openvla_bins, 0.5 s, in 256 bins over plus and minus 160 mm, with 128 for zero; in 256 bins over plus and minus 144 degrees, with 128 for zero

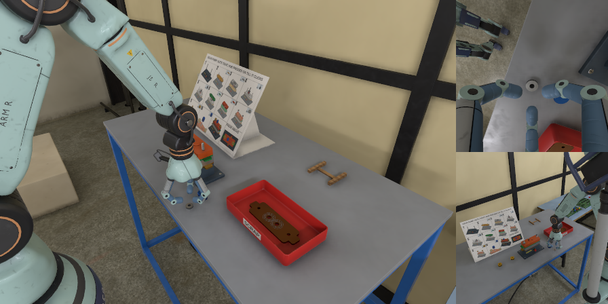R -109 131 809, 4 84 54, 87 -29 39, 32, tips 0 -24 133, 21 12 133, -20 12 133. Base. Camera 568, -4 -84 -53

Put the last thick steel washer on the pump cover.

128 148 142 128 128 128 57 128 128 128 128 128 128 128 128 128 128 128 128
